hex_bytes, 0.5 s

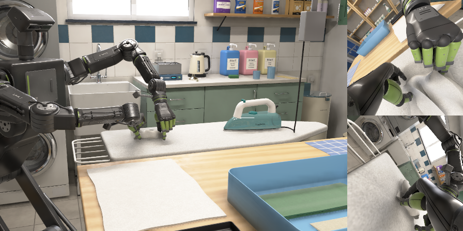R -145 439 1416, 28 87 41, -29 -33 90, 0, tips 15 43 126, 16 57 127, 6 45 63, -10 43 56, -22 42 51. L -47 443 1442, 1 100 2, -35 -1 94, 22, tips 15 -21 124, 15 -73 126, 6 -44 74, -10 -40 66, -22 -39 59. Camera 462, 0 24 97, 100 -1 0

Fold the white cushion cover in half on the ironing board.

800800800800800800FEB8008008008008008008008008008008008008008008008A3A546A777D8C77C5C56800800800800800800800800800800800800800800800
